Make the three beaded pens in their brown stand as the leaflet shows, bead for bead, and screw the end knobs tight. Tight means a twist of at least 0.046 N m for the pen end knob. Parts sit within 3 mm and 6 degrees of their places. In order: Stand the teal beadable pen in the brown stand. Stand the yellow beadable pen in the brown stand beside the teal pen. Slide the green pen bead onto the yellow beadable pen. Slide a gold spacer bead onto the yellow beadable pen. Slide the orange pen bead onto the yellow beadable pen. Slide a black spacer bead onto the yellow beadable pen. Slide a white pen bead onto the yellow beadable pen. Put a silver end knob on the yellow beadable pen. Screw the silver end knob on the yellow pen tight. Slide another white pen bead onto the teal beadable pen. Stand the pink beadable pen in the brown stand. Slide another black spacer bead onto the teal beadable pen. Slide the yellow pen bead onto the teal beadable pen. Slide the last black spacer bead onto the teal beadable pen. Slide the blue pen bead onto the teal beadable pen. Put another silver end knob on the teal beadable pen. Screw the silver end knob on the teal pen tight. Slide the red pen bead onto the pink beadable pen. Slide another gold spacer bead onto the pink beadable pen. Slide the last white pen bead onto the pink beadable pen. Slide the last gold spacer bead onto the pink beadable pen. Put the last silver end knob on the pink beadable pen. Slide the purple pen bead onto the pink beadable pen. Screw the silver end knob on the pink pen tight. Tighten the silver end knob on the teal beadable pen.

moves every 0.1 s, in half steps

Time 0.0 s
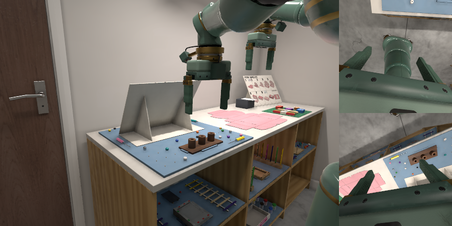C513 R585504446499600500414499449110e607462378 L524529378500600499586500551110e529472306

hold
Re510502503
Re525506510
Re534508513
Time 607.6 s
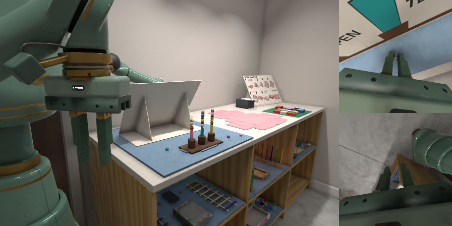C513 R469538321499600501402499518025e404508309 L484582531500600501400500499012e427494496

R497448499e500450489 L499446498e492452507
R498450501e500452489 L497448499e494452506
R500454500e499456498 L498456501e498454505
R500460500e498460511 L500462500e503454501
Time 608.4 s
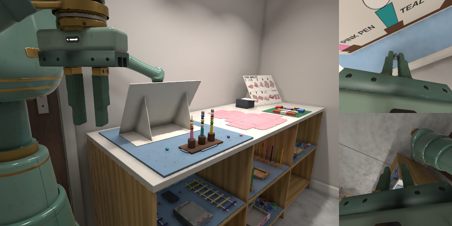C513 R468522321499600501402499518025e404494313 L484567531500600501400500499012e428478497

hold
hold
L503492501
L505482502
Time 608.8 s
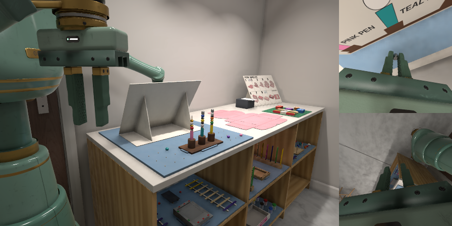C513 R469522321499600500402499518025e404494312 L484566531500600501400500499012e428478497

L512468504
L520454503
L528436501
L535426496
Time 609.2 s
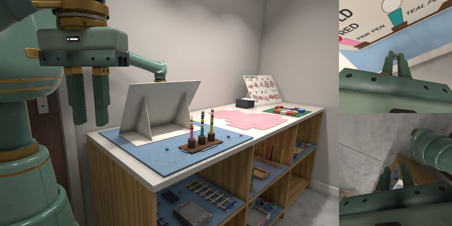C513 R469522321499600500402499518025e404494312 L488556531501600501400501499012e427475500

L540420494
L542418492
L543416485
L544416476
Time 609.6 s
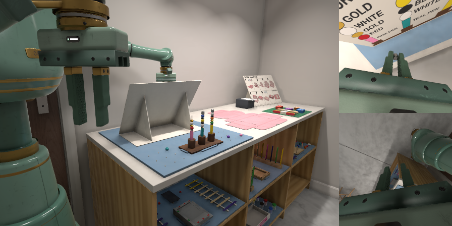C513 R469522321499600500402499518025e404494312 L497539529501600501400501499012e430470503

L546414469
L546412467
L542418462
L538422459
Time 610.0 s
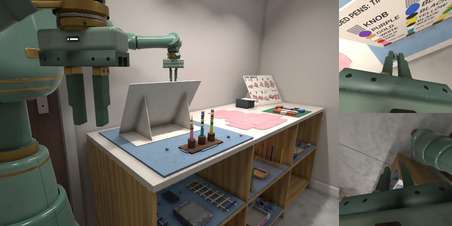C513 R469522321499600500402499518025e404494312 L506523523501600501400501499012e435465504

L533434448
L527446439
L518464426
L511480411
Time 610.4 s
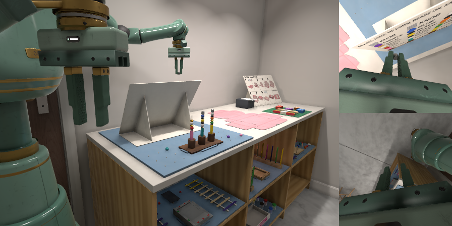C513 R469522321499600500402499518025e404494312 L513509509501600501400501499012e440462503

L505492405
L499496403e509514482
L498498399498504501500
L496502398498510501500
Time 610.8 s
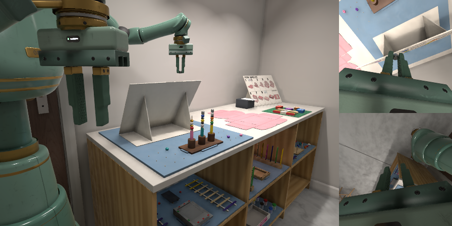C513 R469522321499600501402499518025e404493313 L514507491501600501400501499012e442465500

L489506404498516501500
L483510410498524501500e505522479
L478512419498530501500
L474514420498534501500
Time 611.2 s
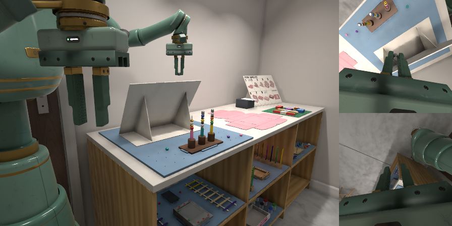C513 R469522321499600501402499518025e404494313 L511509469501600501401500517012e444468496

L475516422498536501500
L476518421498538501500e504528469
L476516419500538500500
L476514419500536500500
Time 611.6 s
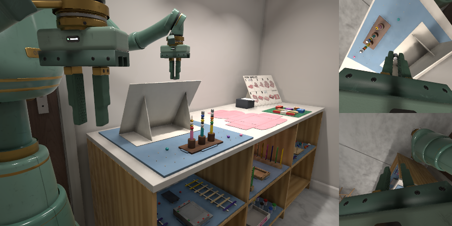C513 R469522321499600500402499518025e404493313 L505513451501600501410500543012e445473490

L475516422499536498500e506526464
L473518425498536501500
L471518423498536501500
L473518425500534500500e501526455
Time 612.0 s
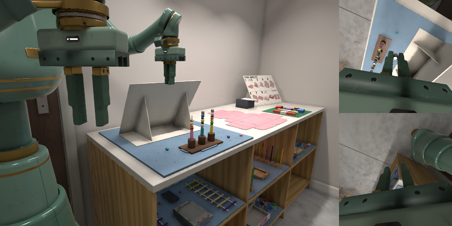C513 R469522321499600500402499518025e404494312 L500516436501600500422500563012e446478482

L475516430500532500500
L481514441500528500500
L487510456499520498500
L491506474497512499500
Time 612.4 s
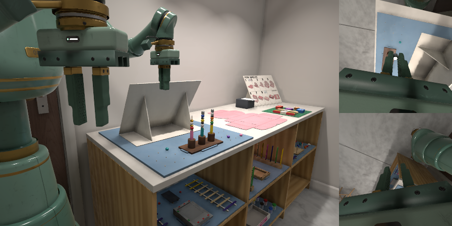C513 R469522321499600501402499518025e404493313 L495520421501600500439501580012e447483474

L494502489
hold
L500500500
hold
hold
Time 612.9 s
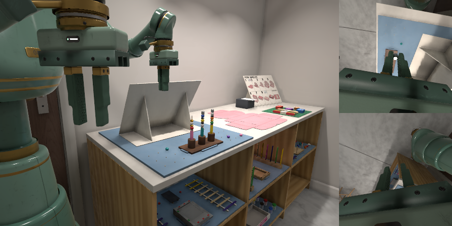C513 R469522321499600501402499518025e404493313 L495520420501600499441501581012e446483473

B502497503
B506492508
B510486513
L501500496503500501500 B514481519
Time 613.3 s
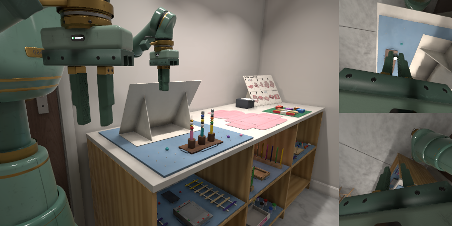C513 R471522319499600500401499515025e407493310 L495520419501600499439502580012e446483471

B519476524
R499500498 B523471529
B525467533
B527464536
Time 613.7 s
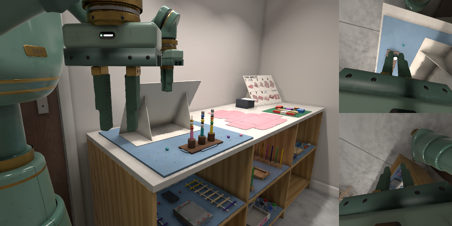C513 R483522313499600500400499507025e419493298 L499520414501600500433501574012e445483462

L499498498 B530462538
B531461539
B532460540
B531460539
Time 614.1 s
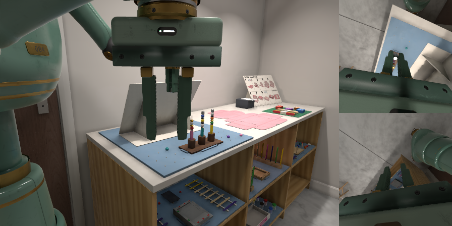C513 R499522306499600500400499496025e438493284 L503520408501600500425500566012e445483449

B530461538
B528463536
B526466534
B524470530
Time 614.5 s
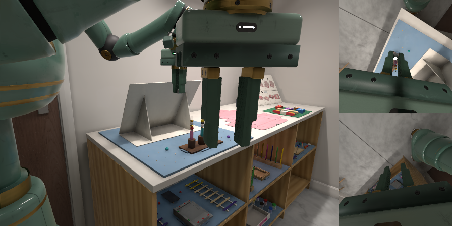C513 R516522300499600500401499485025e457493272 L508520403501600500418500557012e446483438

B520474526
B516479521
B512484515
B507490509
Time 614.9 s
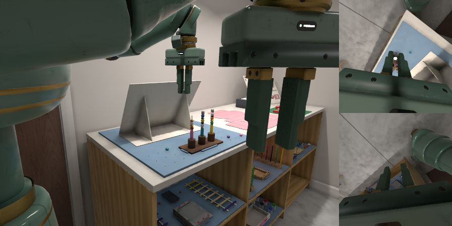C513 R526522298499600500402499478025e469493266 L512520400501600501415500552012e447483431

B503496505
B502497506
B504493512
B506488522
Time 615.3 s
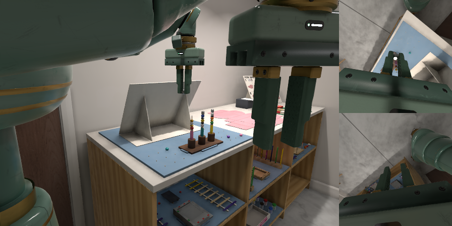C513 R528522300499600500403499476025e472493265 L511520401501600500413501550012e446483429

B509483532
B512479540
B514475549
B516471556
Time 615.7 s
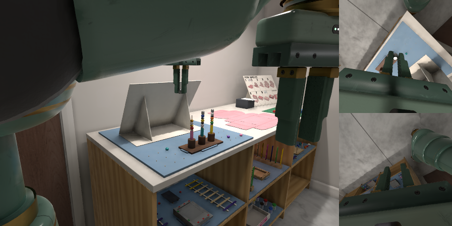C513 R537522304499600500406499465025e485493264 L509520403501600500408501539012e440483424

B519467564
B521465568
B523462573
B524459579
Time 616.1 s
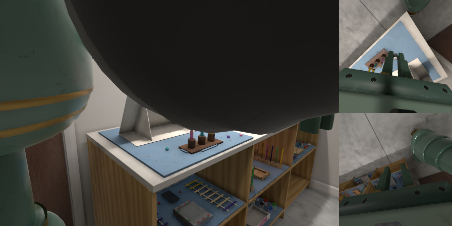C513 R548522313499600500414499449025e508493265 L504520405501600501403501523012e432483412

B525459581
B526458582
B525458582
B525458581
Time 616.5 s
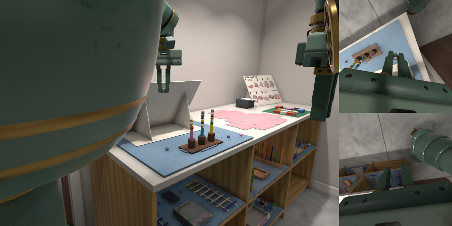C513 R562522329499600499429499430025e533493272 L496520407501600501400501499012e424483397

B525458581
B523461576
B522463571
B521465568
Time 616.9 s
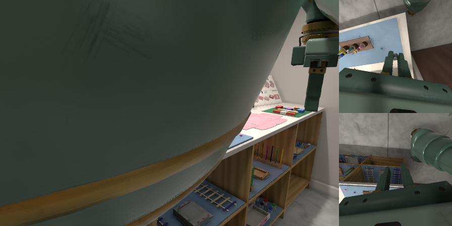C513 R571522349499600499449499414025e556493285 L487520408500600501404501473012e421483381

B518469561
B516472554
B514475546
B511479538
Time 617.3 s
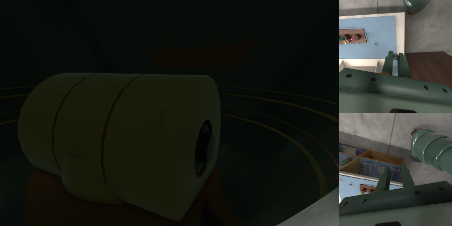C513 R574522362499600499464499407025e570493297 L482520407500600501410501457012e421483370

B508485529
B506490520
B503495510
B502497505
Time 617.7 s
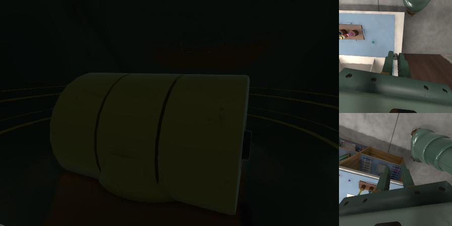C513 R575522368499600499470499405025e575493302 L480520406500600501413500452012e421483365

B503495508
B506490515
B510485523
B513480530
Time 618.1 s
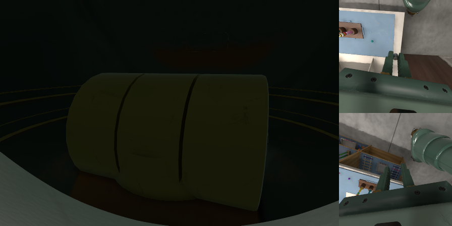C513 R576522372500600499475499403025e579493307 L479520406500600501415501448012e423483363

B516476537
B520471545
B523468551
B525465556
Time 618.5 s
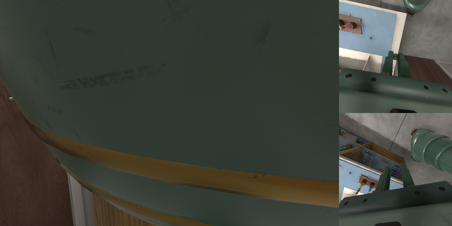C513 R579522385500600499487499401025e590493320 L479520406500600501422501437012e428483356

B528461562
B529459565
B531457568
B532455571
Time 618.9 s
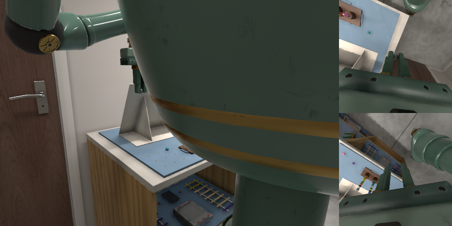C513 R580522404500600499506499400025e603493343 L477520406500600501436501424012e437483347

B533454572
B533455572
B533455571
B532455571
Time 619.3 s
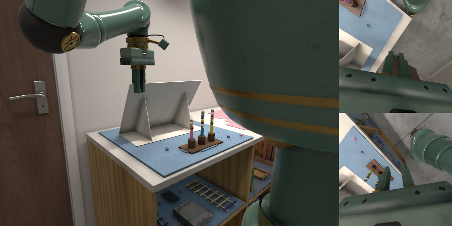C513 R576522426500600499528499404025e612493372 L476520406500600501454501411012e450483339

B531457568
B530459565
B528461562
B525464557
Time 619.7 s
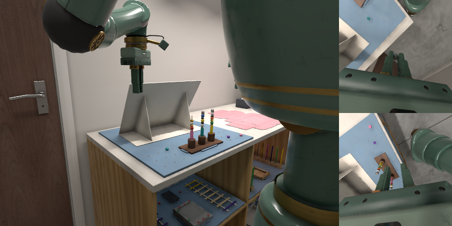C513 R569522445500600499546499411025e615493399 L475520405499600501472500404012e462483335

B523467551
B521470547
B517476539
B514479532
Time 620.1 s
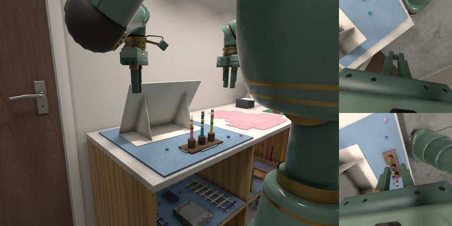C513 R562522458500600499558499419025e614493418 L474520405499600500486500401012e471483333

B511484525
B507489517
B504494509
hold
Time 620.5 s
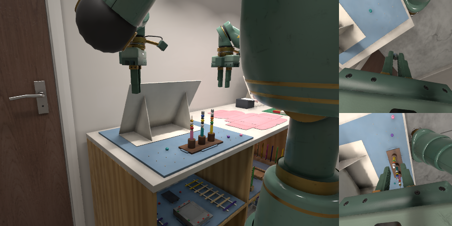C513 R559522462500600499563499422025e613493425 L474520405499600500491500400012e475483333

hold
hold
hold
hold
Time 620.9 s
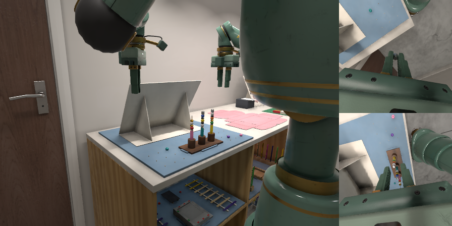C513 R558522462501600499563499422025e613493425 L473520404499600501491500400012e475483333

R505508502
R511520507500500500503
R520540514
R529560522500500500497
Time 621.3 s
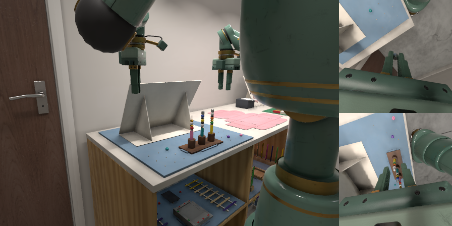C513 R561527464500600498563499422028e611495420 L473520404499600501491500400012e475483333

R535576526
R535584526503500501497e487510458
R531592523503500501497
R526594520
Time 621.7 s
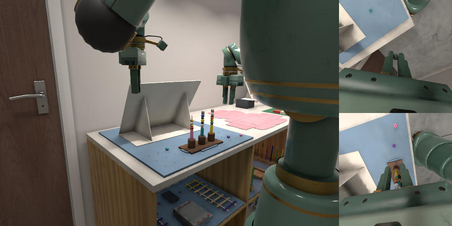C513 R568545469500600498563499422022e607497412 L473520404499600501491500400012e475483333

R520596514
R515600512e489498498
R511594507
R510580505
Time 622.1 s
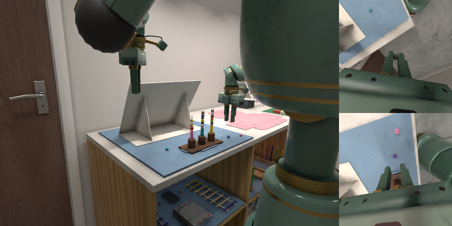C513 R571566472500600498563498422022e604497411 L473520404499600501491500400012e475483333

R505560502
R501542502
R501528502
R499518503
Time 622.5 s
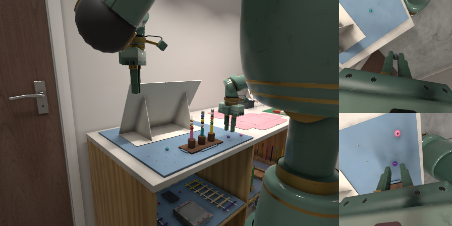C513 R572576472500600499563499422022e603495413 L473520404499600501491500400012e475483333

R499514503
R500514500
R501510497
R500506500
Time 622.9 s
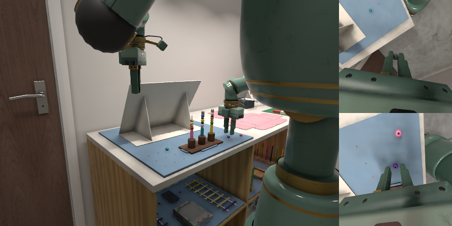C513 R571579472500600499563499422022e602495415 L473520405499600501491500400012e475483333

R500502500
hold
hold
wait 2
R500508500
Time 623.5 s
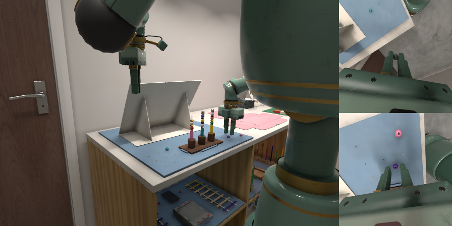C513 R571579472500600499563499422022e602495415 L473520404499600501491500400012e475483333

R497518499
R497520499
R499518498
R501510497
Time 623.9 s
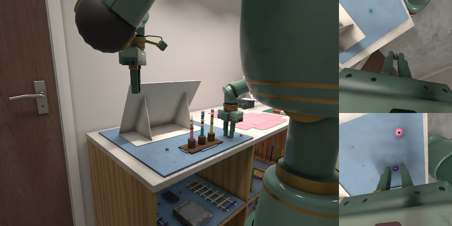C513 R571583472500600499563499422022e601493417 L473520405499600501491500400012e475483333

hold
hold
hold
R500500500500500500497
